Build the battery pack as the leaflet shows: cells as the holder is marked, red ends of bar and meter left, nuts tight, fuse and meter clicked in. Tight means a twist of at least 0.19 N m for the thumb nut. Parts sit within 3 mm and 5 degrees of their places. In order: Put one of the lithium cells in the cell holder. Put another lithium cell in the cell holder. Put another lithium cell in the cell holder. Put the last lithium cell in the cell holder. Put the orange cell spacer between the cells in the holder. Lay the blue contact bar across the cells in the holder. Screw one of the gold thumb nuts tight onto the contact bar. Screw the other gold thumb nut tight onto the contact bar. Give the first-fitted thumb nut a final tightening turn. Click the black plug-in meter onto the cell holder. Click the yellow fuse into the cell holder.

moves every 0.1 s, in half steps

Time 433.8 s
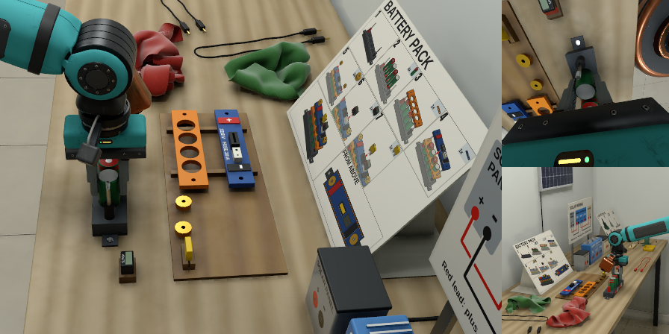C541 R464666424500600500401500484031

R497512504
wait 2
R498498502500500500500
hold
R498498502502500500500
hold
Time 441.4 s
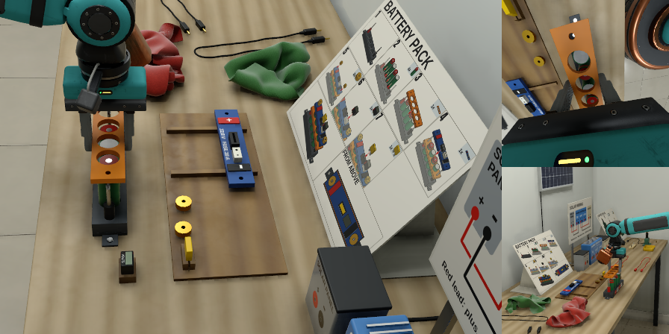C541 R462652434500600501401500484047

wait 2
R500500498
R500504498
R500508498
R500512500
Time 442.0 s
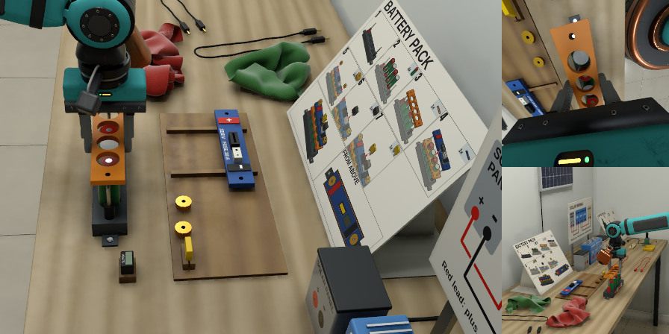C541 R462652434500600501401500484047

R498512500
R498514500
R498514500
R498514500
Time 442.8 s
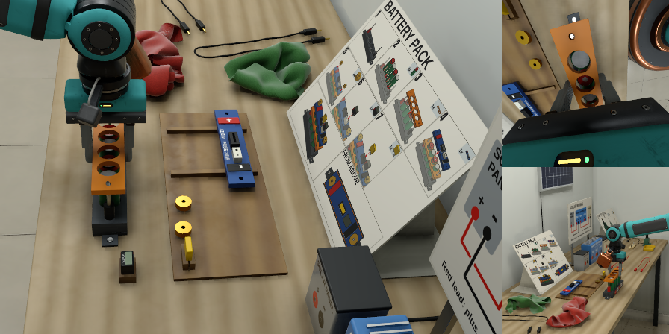C541 R462657434500600500401500484047

R500512500
R500512500
R500512500
R500514500
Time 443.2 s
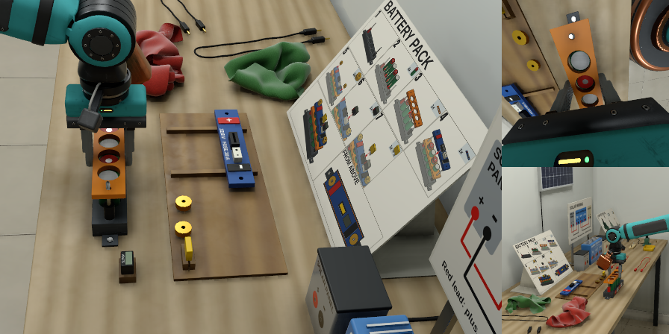C541 R462659434500600500401500484047

R500514500
R498516500
R498514500
R498514498
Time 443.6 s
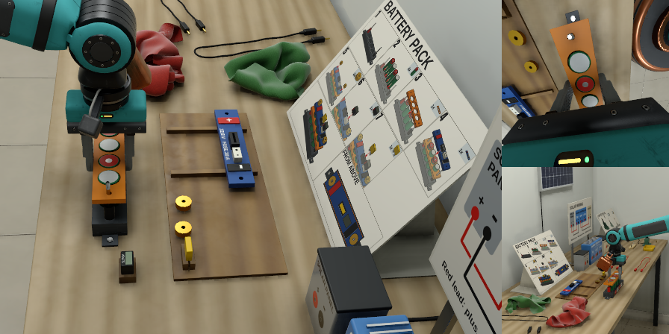C541 R462662434500600500401500484047

R498514498
R498514500
R500514500
R500516500
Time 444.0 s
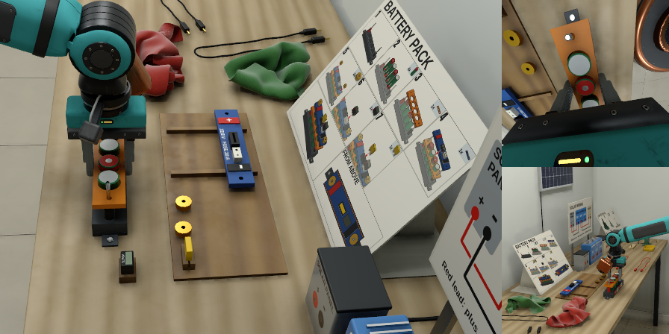C541 R462664434500600500401500484047

R498514500
hold
hold
R498498500
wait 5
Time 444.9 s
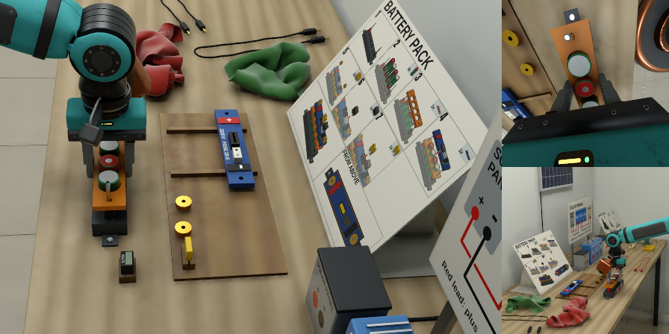C541 R462665434500600500401500484047

R500498500500500500515
hold
hold
R498498500
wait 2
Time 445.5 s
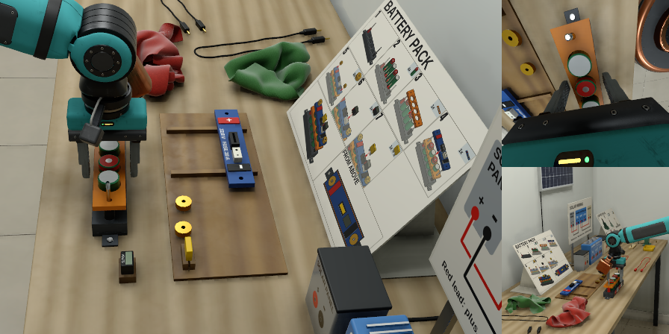C541 R462665434500600500401500484062

R498480500
R502460502
R513430510
R531412522
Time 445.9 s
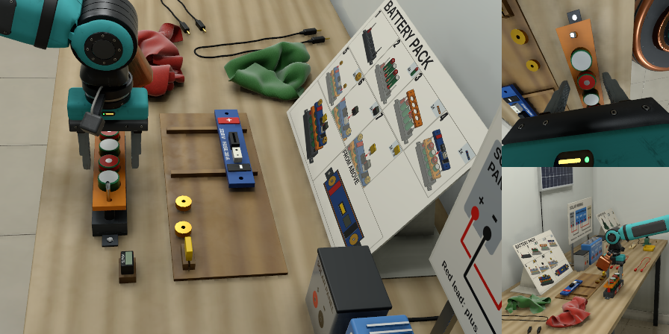C541 R463659434500600500401500484062

R561416541
R591432555500502500503
R615460562
R625484563498502498495
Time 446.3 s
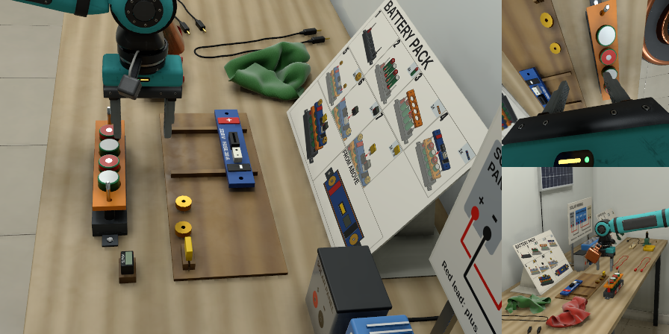C541 R477649442500600500401500485063

R627506563
R625522563
R623538567
R621550568
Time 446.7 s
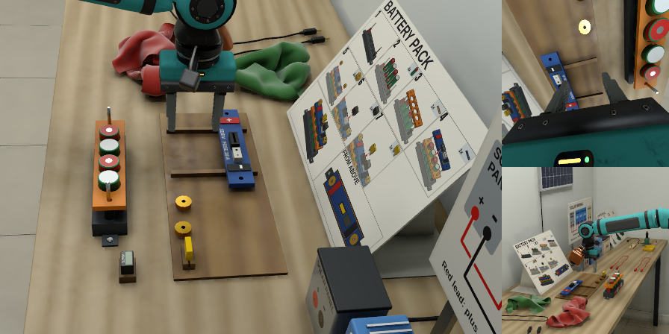C541 R496653452500600499401500485060

R613564565
R600574558
R574574543
R546564529
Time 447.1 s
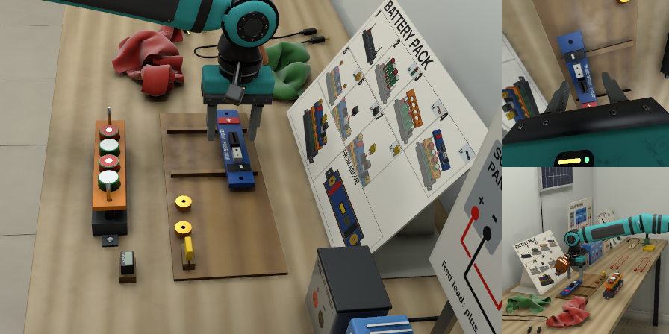C541 R510664461500600499401500485060

R524542517
hold
hold
hold
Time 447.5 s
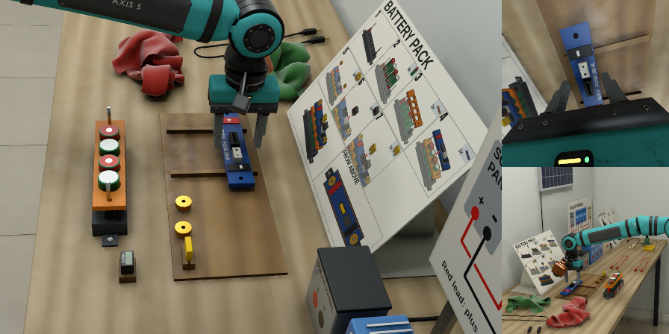C541 R513668462500600499401500485060

hold
R494508497500498500500
R492520497502498502500
R489530495
R492534497
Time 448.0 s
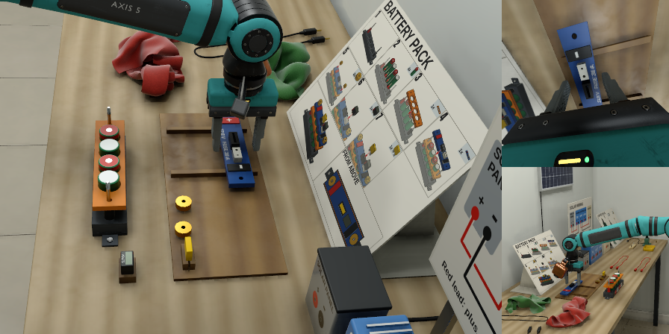C541 R512670462500600500401500484060

R494526499
hold
hold
hold
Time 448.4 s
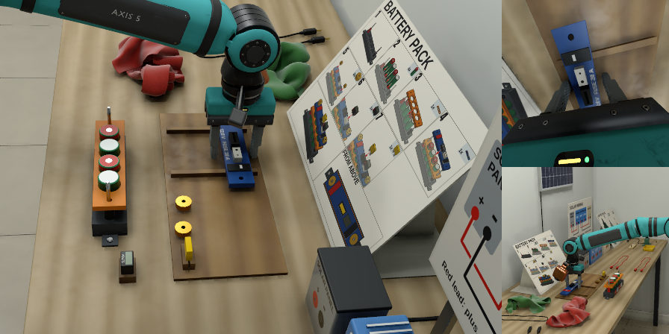C541 R511674462500600500401500484060

R498498498500498500460
R498498498500498500460
R498498498500500500460
R498498498500500500490
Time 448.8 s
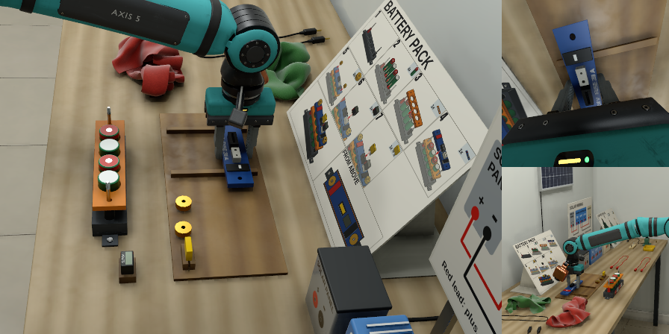C541 R511674462500600500401500484043

R498498498500500500490
R498498498500500500490
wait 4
R498482498
R494462497
R476436487
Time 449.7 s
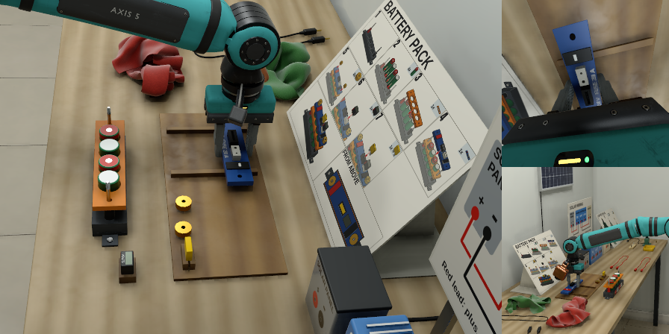C541 R511672462499600500401499484043

R455416475
R431412460
R415416448
R402424440
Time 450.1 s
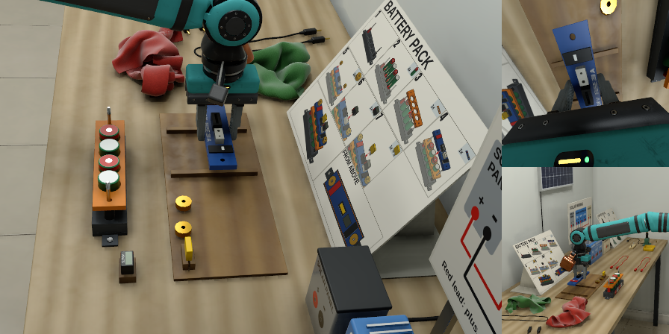C541 R503661457500600500401500484043

R395432434
R391440433
R387448431
R382458430
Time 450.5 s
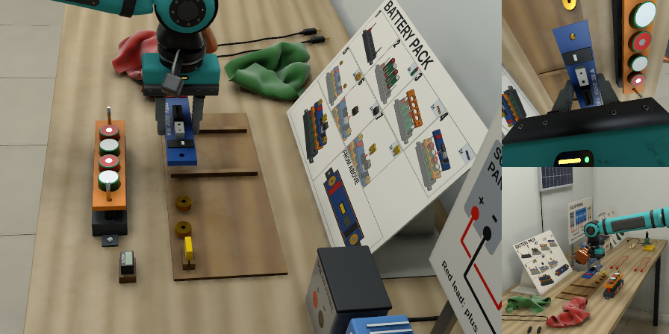C541 R485651446500600500401500483043

R379464432
R379478434
R386492440
R408510453
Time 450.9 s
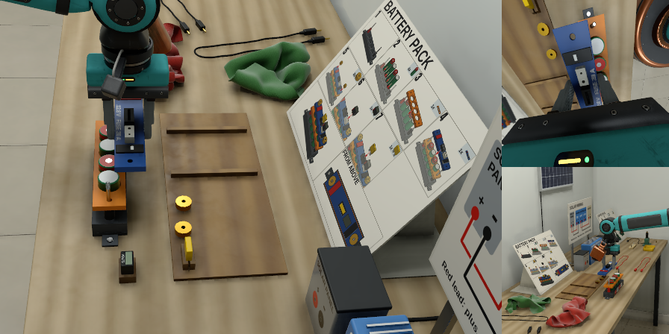C541 R468648436500600500401500484043

R436524468
R464522482
hold
R492504497
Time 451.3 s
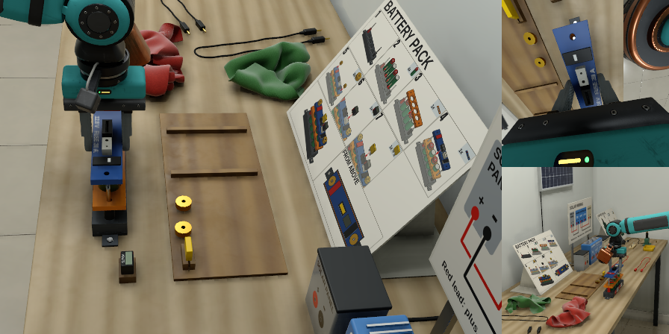C541 R462651433500600500401500484043

hold
hold
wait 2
R500502502500500498500
R500506504
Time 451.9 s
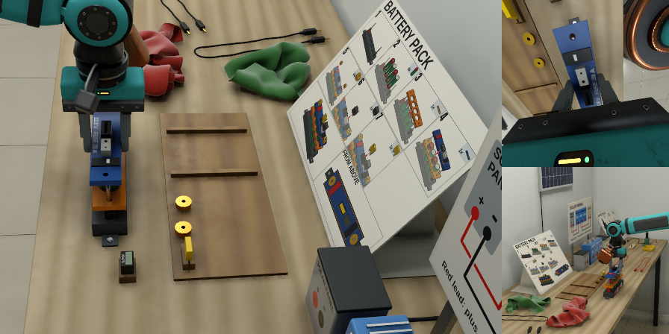C541 R462651433500600500401500484043

R500510504
R500512502500500498500
R500512502
R500512502
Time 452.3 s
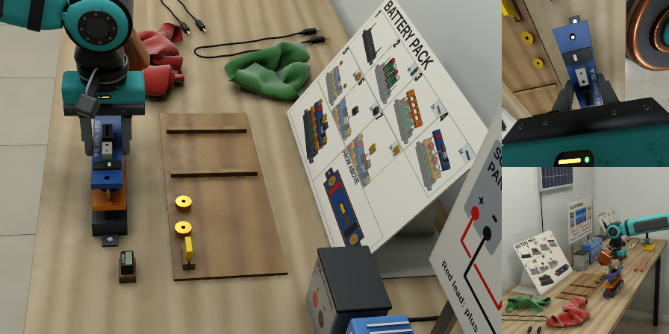C541 R462654433501600500401501484043

R500512500
R498512500
R498514500
R498514500
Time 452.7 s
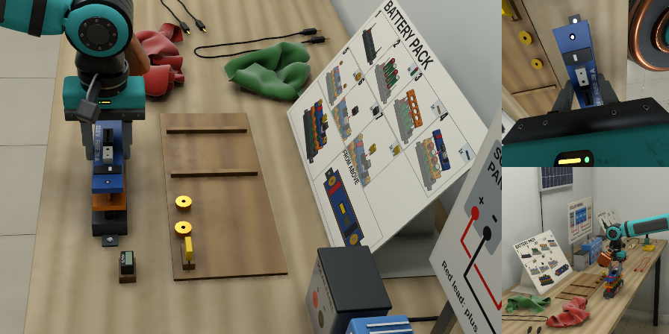C541 R462656433501600500401501484043

R500514500
R500514498
R500512498
R500510500
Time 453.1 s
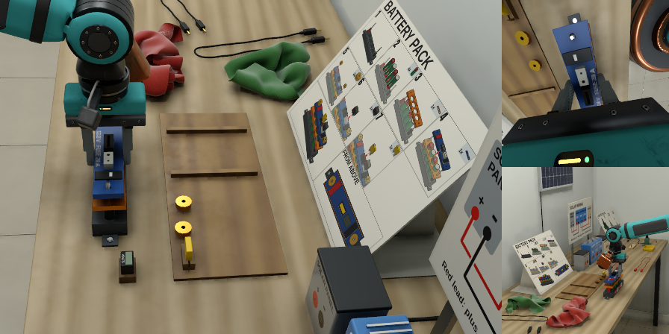C541 R462658433501600500401501483043

R500506500
R500506500
hold
hold
R498498500500500500500
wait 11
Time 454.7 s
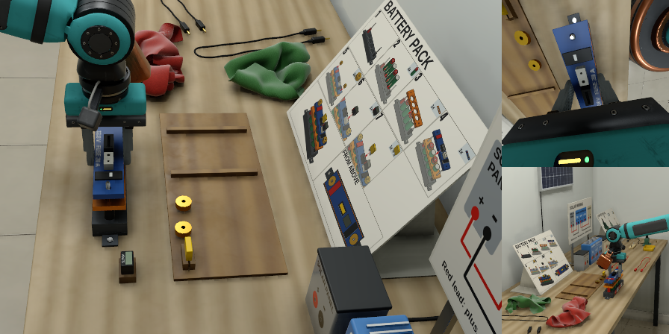C541 R462658433500600500401500483043

R498498500500500500515
hold
hold
hold
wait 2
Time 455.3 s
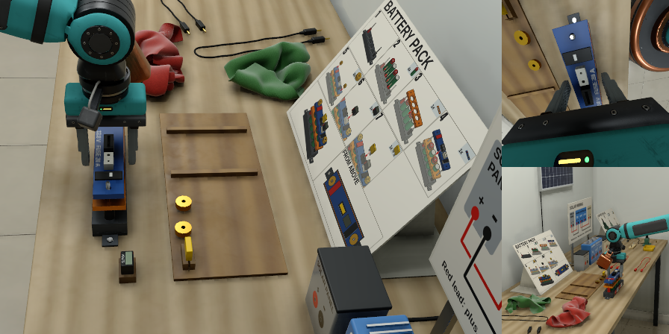C541 R462658433500600500401500483058

R500478498500500498500
R501458496500498498497
R516440486500490498507
R537436473500476500494
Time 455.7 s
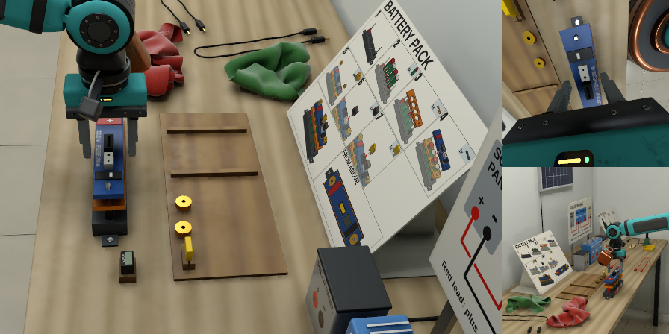C541 R463653433501600500402501481052

R569458455500460500500
R595488438500446500495
R612526426498440500500
R617552423498438500496
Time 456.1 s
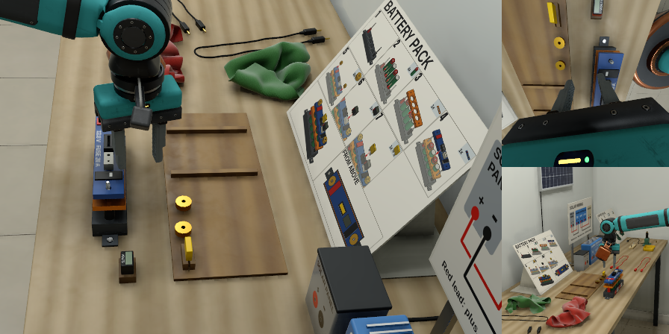C541 R477651424501600500410501456040

R610576432498442500500
R598590444498450500500
R570588463500464498500
R544576478500478498500
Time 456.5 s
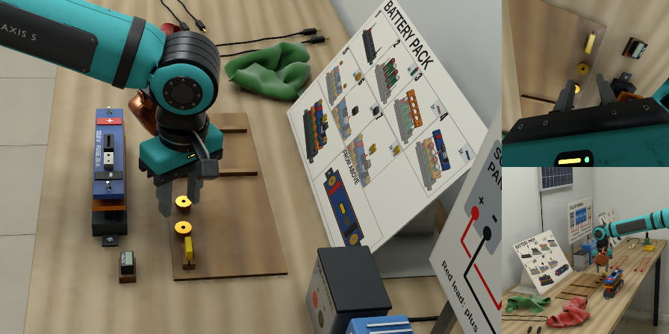C541 R491663416500600500423500436040

R519548492
R508524497
hold
hold
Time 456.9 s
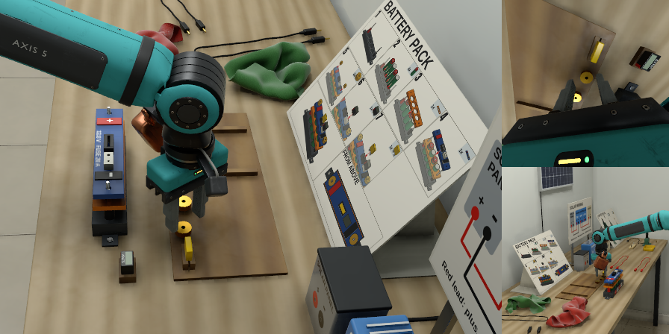C541 R494669415501600500426501433040

hold
R498498500
R498500500
R496510500
R494520503498498502500
R492530501
